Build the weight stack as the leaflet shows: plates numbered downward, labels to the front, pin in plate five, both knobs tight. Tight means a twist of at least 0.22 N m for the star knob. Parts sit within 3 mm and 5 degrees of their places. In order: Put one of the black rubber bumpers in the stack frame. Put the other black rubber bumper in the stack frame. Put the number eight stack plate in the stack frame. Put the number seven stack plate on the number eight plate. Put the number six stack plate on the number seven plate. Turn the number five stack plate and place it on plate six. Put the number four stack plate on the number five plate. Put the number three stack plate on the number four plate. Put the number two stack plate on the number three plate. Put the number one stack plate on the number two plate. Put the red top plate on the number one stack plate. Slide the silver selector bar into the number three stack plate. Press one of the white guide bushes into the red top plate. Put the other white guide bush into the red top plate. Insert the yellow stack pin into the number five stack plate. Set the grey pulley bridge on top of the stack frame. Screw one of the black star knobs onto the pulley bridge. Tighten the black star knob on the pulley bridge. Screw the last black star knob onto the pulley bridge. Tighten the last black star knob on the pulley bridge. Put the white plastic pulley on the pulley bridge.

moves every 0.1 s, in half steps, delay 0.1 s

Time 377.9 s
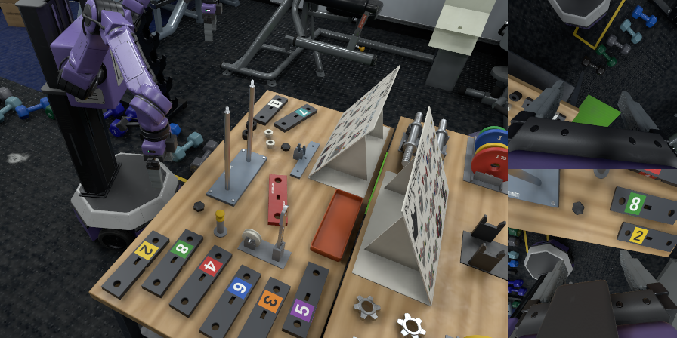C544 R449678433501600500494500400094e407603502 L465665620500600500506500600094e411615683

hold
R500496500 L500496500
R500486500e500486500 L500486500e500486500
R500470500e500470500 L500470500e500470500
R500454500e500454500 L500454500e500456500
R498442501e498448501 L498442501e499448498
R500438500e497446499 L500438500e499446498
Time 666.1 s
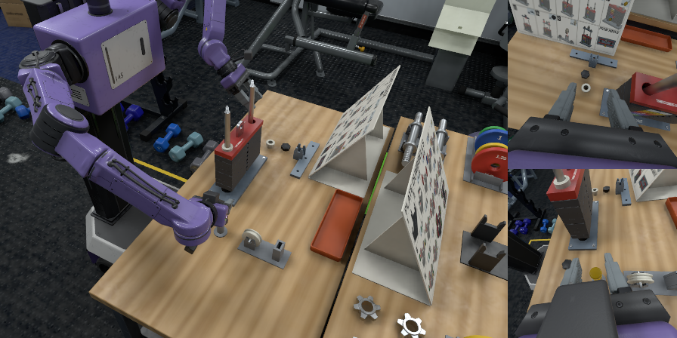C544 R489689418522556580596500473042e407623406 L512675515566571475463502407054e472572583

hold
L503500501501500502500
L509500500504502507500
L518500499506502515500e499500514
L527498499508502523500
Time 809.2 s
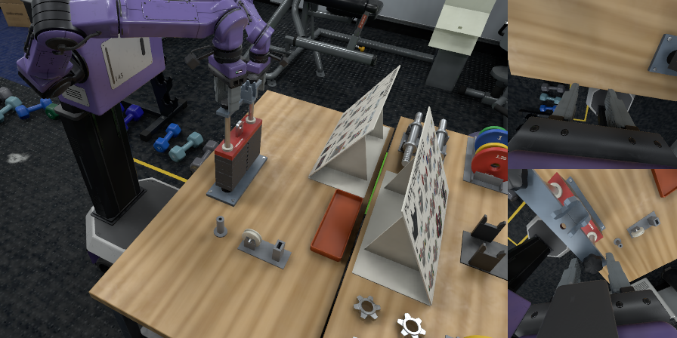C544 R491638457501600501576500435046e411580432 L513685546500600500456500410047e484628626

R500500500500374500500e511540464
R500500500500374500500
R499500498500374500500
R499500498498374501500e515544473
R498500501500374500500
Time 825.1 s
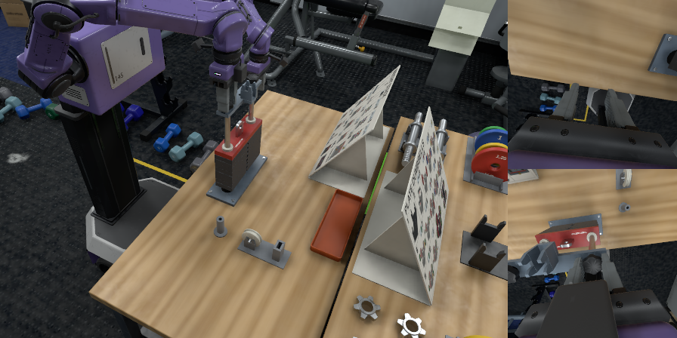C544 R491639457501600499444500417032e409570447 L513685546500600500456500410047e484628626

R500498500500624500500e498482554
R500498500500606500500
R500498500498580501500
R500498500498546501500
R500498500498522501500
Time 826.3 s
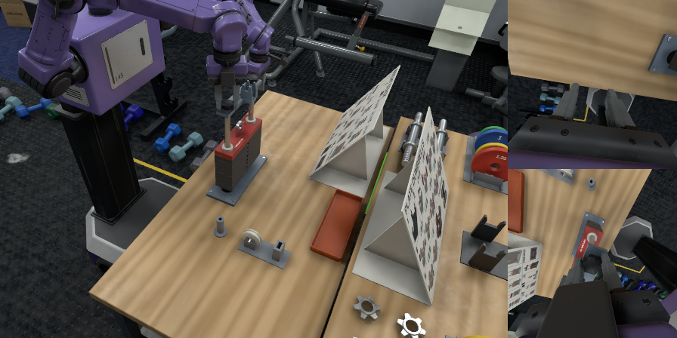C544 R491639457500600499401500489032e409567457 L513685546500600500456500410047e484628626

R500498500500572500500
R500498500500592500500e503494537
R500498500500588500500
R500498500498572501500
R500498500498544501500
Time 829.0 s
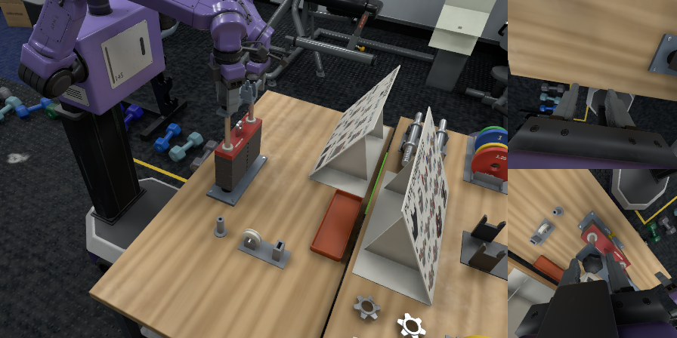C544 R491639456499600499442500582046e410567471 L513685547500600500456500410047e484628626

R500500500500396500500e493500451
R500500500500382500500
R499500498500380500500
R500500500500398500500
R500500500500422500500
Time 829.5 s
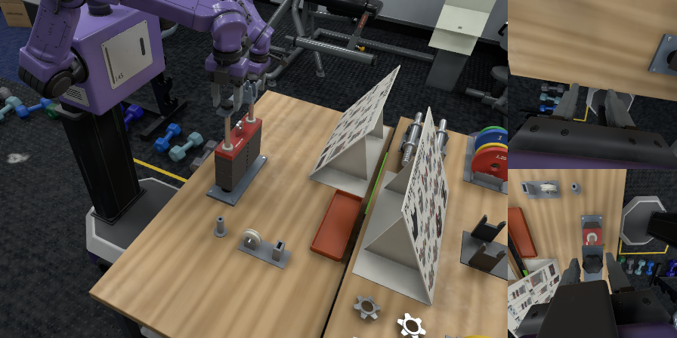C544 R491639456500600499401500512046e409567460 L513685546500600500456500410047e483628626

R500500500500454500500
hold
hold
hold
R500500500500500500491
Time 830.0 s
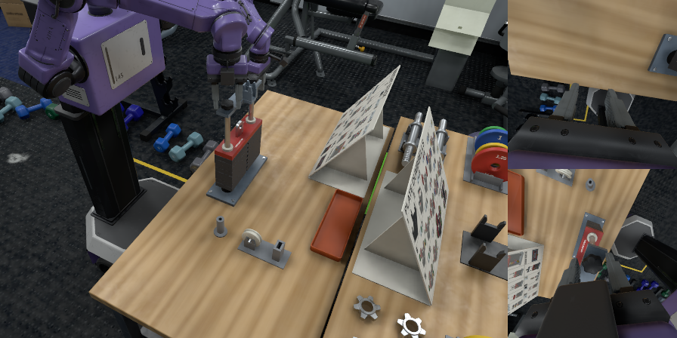C544 R491639457500600499400500491046e409567458 L513685546500600500456500410047e483628626

hold
hold
R498500501500502500491
hold
R500500500500502500491
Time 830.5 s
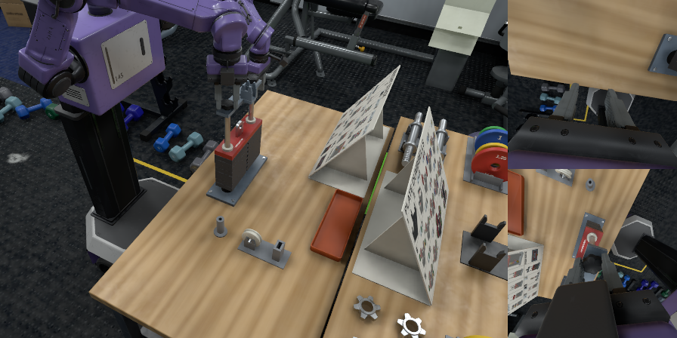C544 R491639457500600498400500492033e409567458 L513685546500600500456500410047e484628626

hold
R500500500500500500500
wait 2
R500500500500520500500
R500500500500538500500
R500500500500554500500e501496518
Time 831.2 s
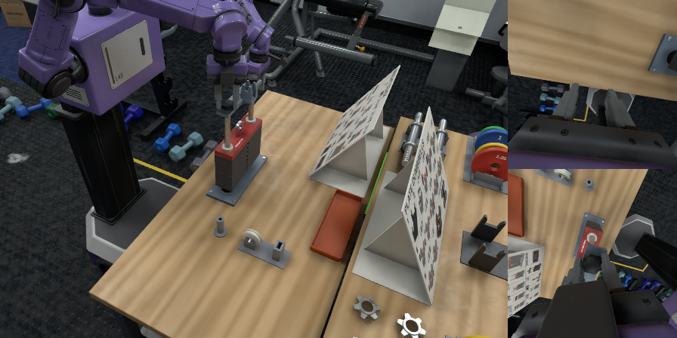C544 R491639457500600499400500501032e409567459 L513685546500600500456500410047e484628626

R500500500500556500500
R500500500500540500500
R500500500500522500500
hold
hold
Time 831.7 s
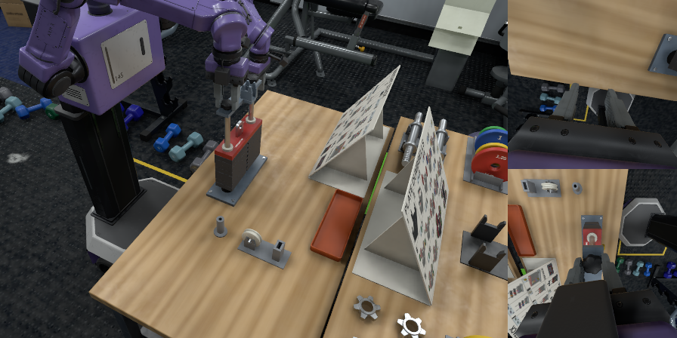C544 R491639456499600499403500526032e409567461 L513685546500600500456500410047e484628626

hold
R500500500500506500500
R500500500500512500500
R500500500500520500500
R500500500500526500500
R500500500500530500500
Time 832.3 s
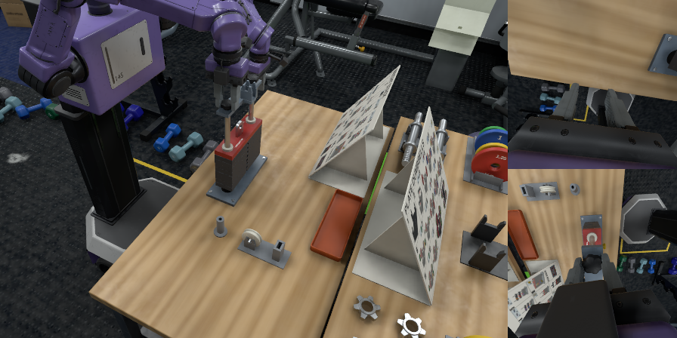C544 R491639456499600499406500535032e409567463 L513685546500600500456500410047e484628626

R500500500500528500500
R500500500500526500500
R500500500500520500500
R500500500500514500500
hold
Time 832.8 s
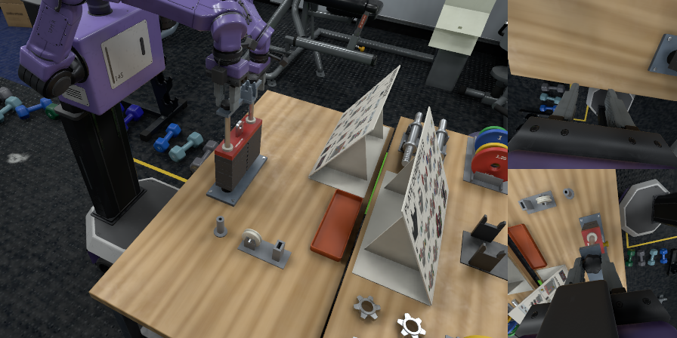C544 R491639456499600499413500549032e409566465 L513685546500600500456500410047e484628626

hold
hold
R500500500500502500514
hold
hold
hold
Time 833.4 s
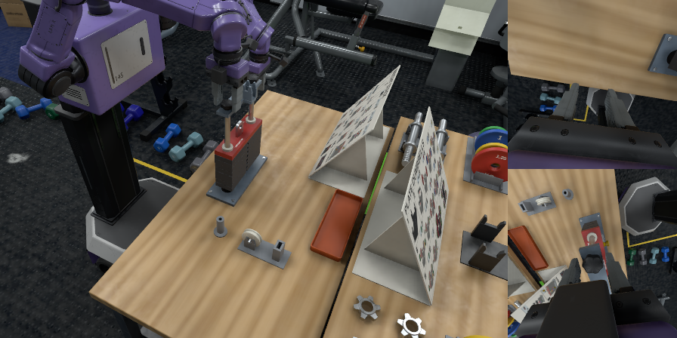C544 R491639456499600499413500550045e409567465 L513685546500600500456500410047e484628626

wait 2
R500496500
R500492500
R500482500
R497476499
R499470498
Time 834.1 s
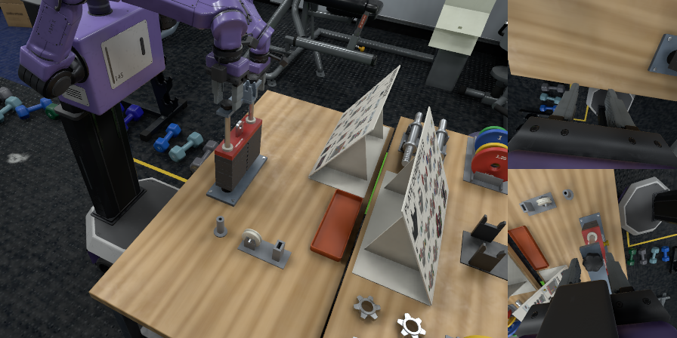C544 R491636456499600499414500550045e409566465 L513685546500600500456500410047e484628626

R498468497500498500500
R500468488500492500500
R501470477500486500500
R502476462500476500500
R503484450500468500500
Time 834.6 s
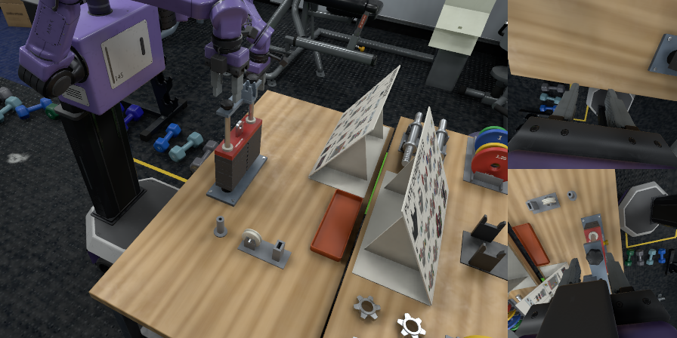C544 R491630454499600499411500545045e408566464 L513685547500600500456500410047e484628626

R507496440500462500500
R512504436500460500500
R515514434500458500500
R518522435499458498492
R521528433499458498500
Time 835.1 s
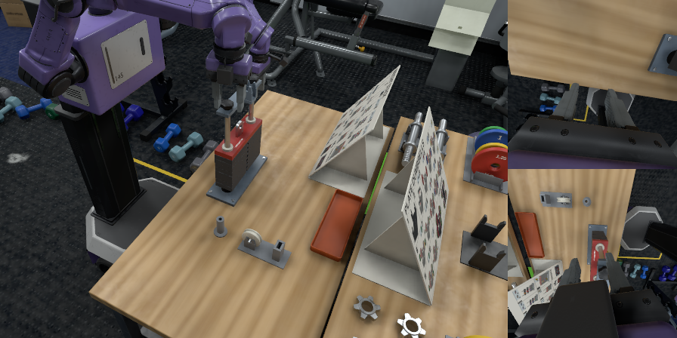C544 R494631439500600499401500514037e411570453 L513685546500600500456500410047e483628626

R524530433499460498500
R525530431500458500500
R525530431500458500500
R523530432500458500500
R521530433497458499500
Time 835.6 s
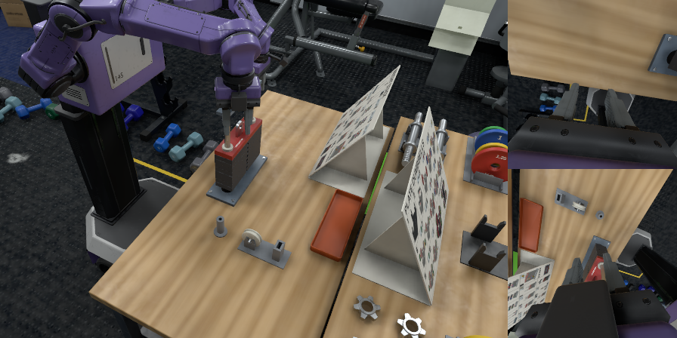C544 R500637424500600499402500481037e418579443 L513685546500600500456500410047e483628626

R520536438497458499500
R521544444499458498500
R520556454500460500500e523552468
R519564464500460500500
R516574472499458498500
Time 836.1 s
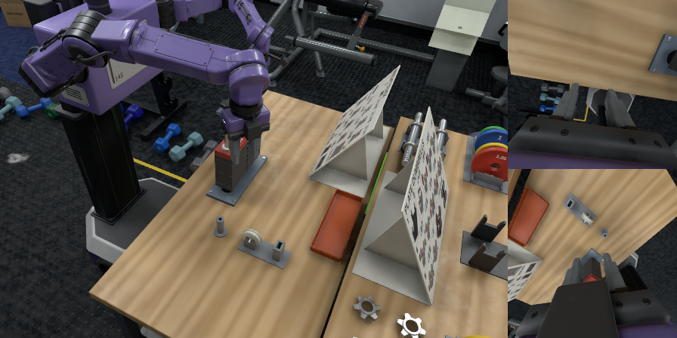C544 R504648412500600499413500451037e424590436 L513685546500600500456500410047e483628626

R516578479499458498500
R513582483499458498500
R513584483499458498500
R513586483500458500500
R514586485500460500500
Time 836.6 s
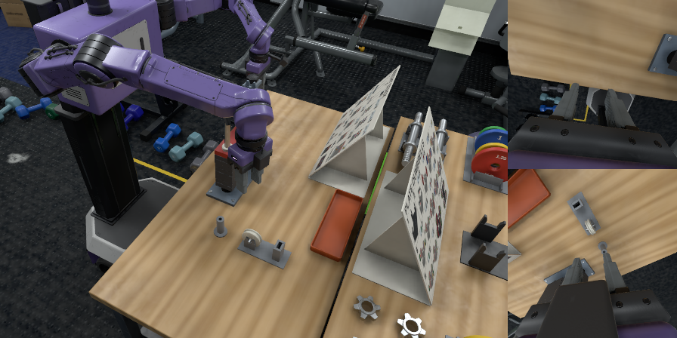C544 R507664409501600499431500427037e427598433 L513685546500600500456500410047e483628626

R514584485498462501500
R514582488497466499500
R510578490499472498500
R509574492499480498500
R506570494
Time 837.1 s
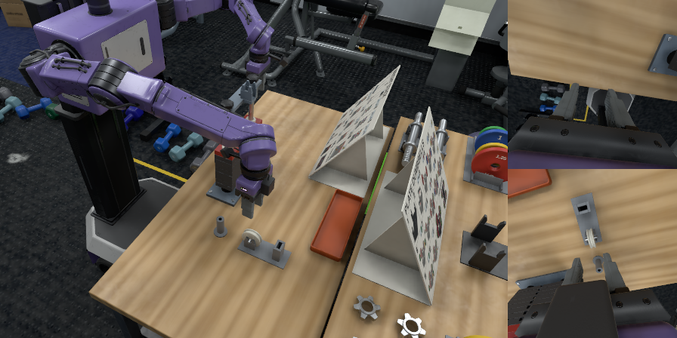C544 R510685405501600499454500411037e432612432 L513685546500600500456500410047e483628626

R503568498
R500560500
R500552500
R500538500
R502524499
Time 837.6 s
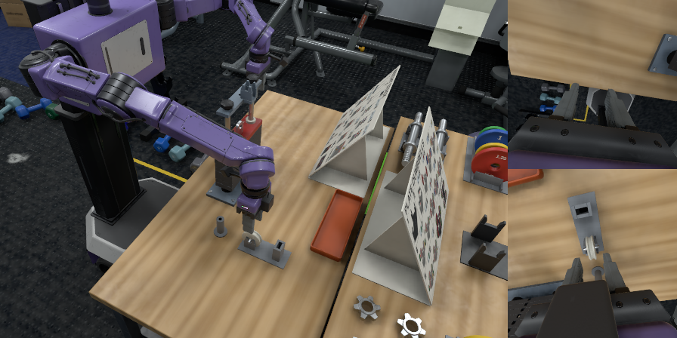C544 R510697405501600499456500410037e434620432 L513685546500600500456500410047e484628626

R500512500
R500504500
hold
hold
R501510502500498500500
R502522503500496500500
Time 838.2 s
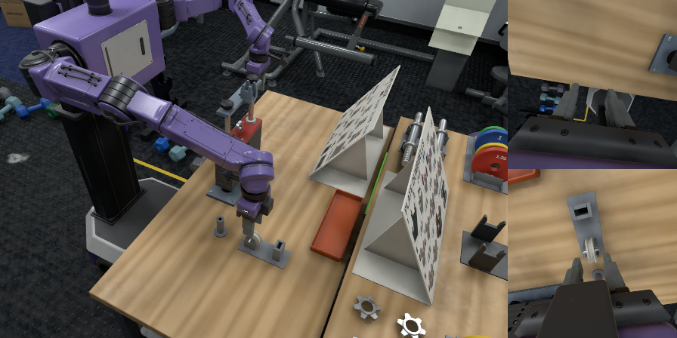C544 R511699405501600499456500410037e434621432 L513685546500600500456500410047e484628626

R500530504
R500532504500496500500
R499526503
R499522503
R500514500
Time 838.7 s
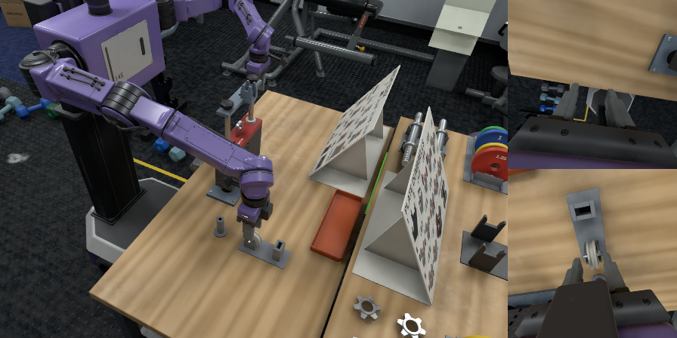C544 R511706406501600499458500409037e435625433 L513685546500600500456500410047e484628626

R502510499
hold
R500502500
hold
hold
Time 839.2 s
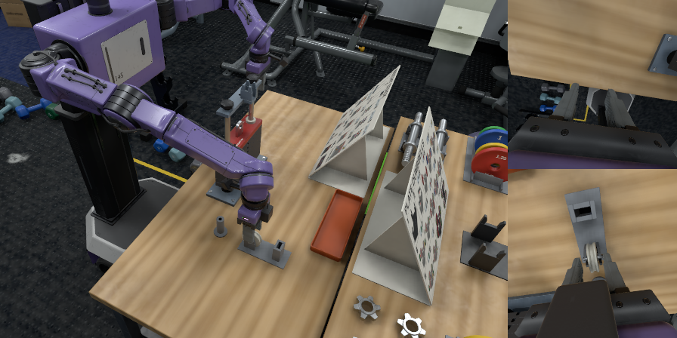C544 R511707406501600499458500409037e435627434 L513685546500600500456500410047e484628626

R500500500500500500492
hold
R500500500500500500492
hold
R500498500500500500492
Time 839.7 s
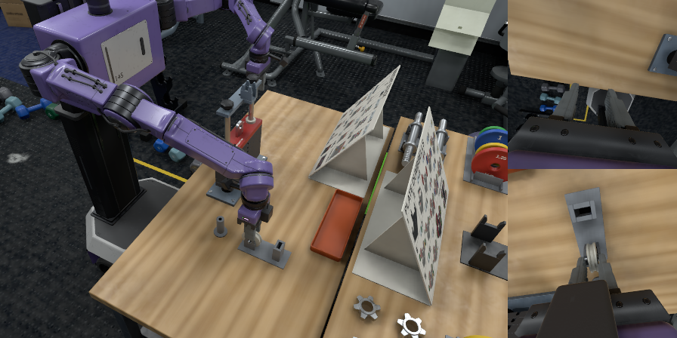C544 R511707406501600499458500409023e435627434 L513685546500600500456500410047e484628626

hold
R498500501500500500493
hold
hold
hold
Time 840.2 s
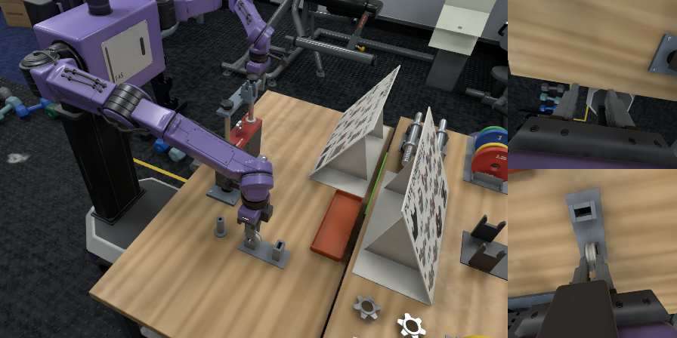C544 R511707406502600499458500409015e435626433 L513685546500600500456500410047e484628626

R500498500
R500494500
R500486500
R498478501
R497472499
R498468501
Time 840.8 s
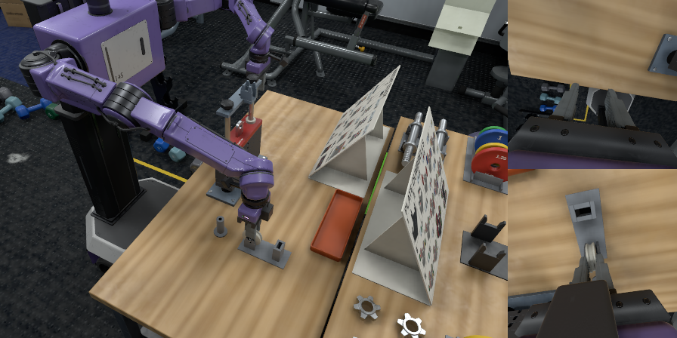C544 R511705406501600499458500409015e435624433 L513685546500600500456500410047e484628626

R500462500
R500456500
R500446500
R499438503e489468493
R497424506
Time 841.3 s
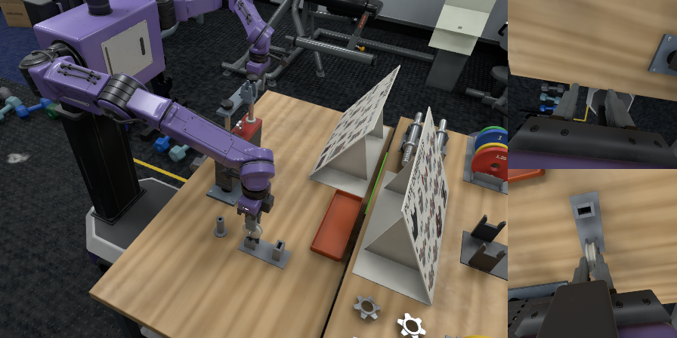C544 R511696406501600499458500409015e434619433 L513685546500600500456500410047e484628626

R495414512
R494398517501500502500
R491392521
R491386524501502502500
R491386524
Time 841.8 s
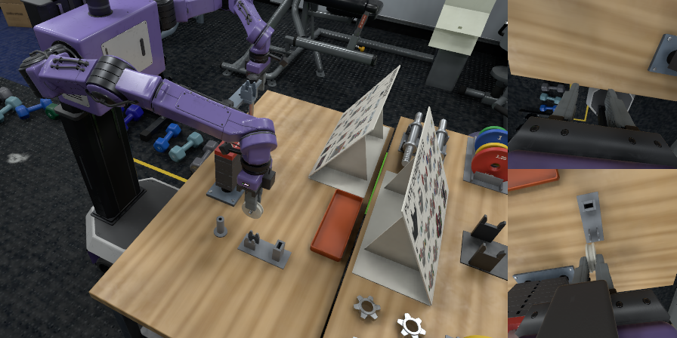C544 R510674409501600499458500409015e430604433 L513685546500600500456500410047e484628626

R492388530
R491392537
R493396548
R495398556
R498402565
